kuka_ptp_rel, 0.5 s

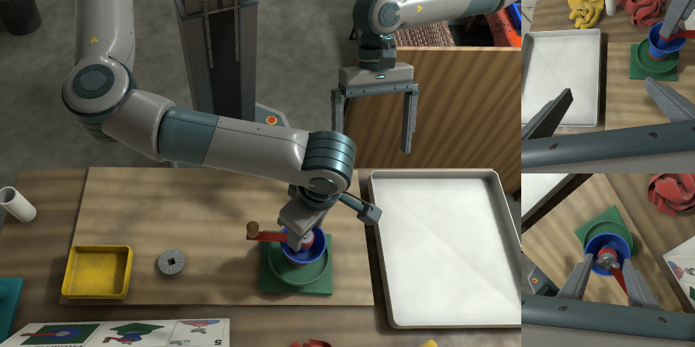R joints 86 16 -84 73 -95 93 29, 706 -65 202, 0 0 -100, 46 -89 0, 52. L joints 84 40 -89 131 48 -85 -99, 599 122 234, 59 -12 -80, -20 -98 0, 128. Torso joints 803. Base. Camera 953 -262 958, -45 19 -87, 34 94 2

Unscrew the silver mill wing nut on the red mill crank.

R: PTP_REL {A1 0.24, A2 0.78, A3 0.28, A4 5.32, A5 0.50, A6 0.83, A7 4.53}
L: PTP_REL {A1 -0.02, A2 0.04, A3 0.00, A4 -0.04, A5 0.00, A6 0.07, A7 -0.05}
